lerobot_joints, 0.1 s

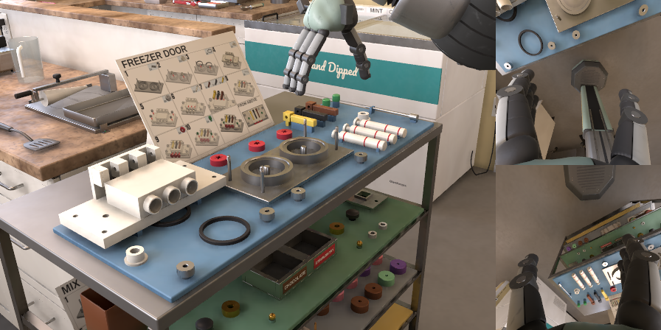R joints 123 40 -96 133 -84 28 93, 382 -150 307, 0 0 -100, 0 100 0, 126, tips 0 -75 145, 23 74 147, 0 74 147, -23 74 147. L joints 124 43 -106 121 -84 25 -103, 444 196 299, 0 0 -100, 0 -100 0, 126, tips 0 76 145, 23 -74 147, 0 -74 147, -23 -74 147. Torso joints 855. Base. Camera -362 721 566, 83 -37 -42, -42 -91 -4
{"right_j1.pos": 122.6, "right_j2.pos": 39.6, "right_j3.pos": -96.3, "right_j4.pos": 132.5, "right_j5.pos": -83.6, "right_j6.pos": 28.3, "right_j7.pos": 93.3, "right_grip.pos": 100, "right_thumb_x.pos": 0.0, "right_thumb_y.pos": -75.3, "right_thumb_z.pos": 145.1, "right_index_x.pos": 23.0, "right_index_y.pos": 73.6, "right_index_z.pos": 146.8, "right_middle_x.pos": 0.0, "right_middle_y.pos": 73.6, "right_middle_z.pos": 146.8, "right_ring_x.pos": -23.0, "right_ring_y.pos": 73.6, "right_ring_z.pos": 146.8, "left_j1.pos": 124.5, "left_j2.pos": 42.8, "left_j3.pos": -106.3, "left_j4.pos": 121.5, "left_j5.pos": -83.7, "left_j6.pos": 25.1, "left_j7.pos": -103.4, "left_grip.pos": 100, "left_thumb_x.pos": 0.0, "left_thumb_y.pos": 75.7, "left_thumb_z.pos": 144.9, "left_index_x.pos": 23.0, "left_index_y.pos": -74.1, "left_index_z.pos": 146.5, "left_middle_x.pos": 0.0, "left_middle_y.pos": -74.1, "left_middle_z.pos": 146.5, "left_ring_x.pos": -23.0, "left_ring_y.pos": -74.1, "left_ring_z.pos": 146.5, "t1.pos": 855.0, "forward.pos": 0.0, "left.pos": 0.0, "turn_left.pos": 0.0}

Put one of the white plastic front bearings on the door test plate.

{"right_j1.pos": 122.6, "right_j2.pos": 39.5, "right_j3.pos": -96.3, "right_j4.pos": 132.4, "right_j5.pos": -83.6, "right_j6.pos": 28.4, "right_j7.pos": 93.2, "right_grip.pos": 100, "right_thumb_x.pos": 0.0, "right_thumb_y.pos": -75.3, "right_thumb_z.pos": 145.1, "right_index_x.pos": 23.0, "right_index_y.pos": 73.6, "right_index_z.pos": 146.8, "right_middle_x.pos": 0.0, "right_middle_y.pos": 73.6, "right_middle_z.pos": 146.8, "right_ring_x.pos": -23.0, "right_ring_y.pos": 73.6, "right_ring_z.pos": 146.8, "left_j1.pos": 124.5, "left_j2.pos": 42.8, "left_j3.pos": -106.3, "left_j4.pos": 121.3, "left_j5.pos": -83.7, "left_j6.pos": 25.2, "left_j7.pos": -103.6, "left_grip.pos": 100, "left_thumb_x.pos": 0.0, "left_thumb_y.pos": 75.7, "left_thumb_z.pos": 144.9, "left_index_x.pos": 23.0, "left_index_y.pos": -74.1, "left_index_z.pos": 146.5, "left_middle_x.pos": 0.0, "left_middle_y.pos": -74.1, "left_middle_z.pos": 146.5, "left_ring_x.pos": -23.0, "left_ring_y.pos": -74.1, "left_ring_z.pos": 146.5, "t1.pos": 855.0, "forward.pos": 0.0, "left.pos": 0.0, "turn_left.pos": 0.0}
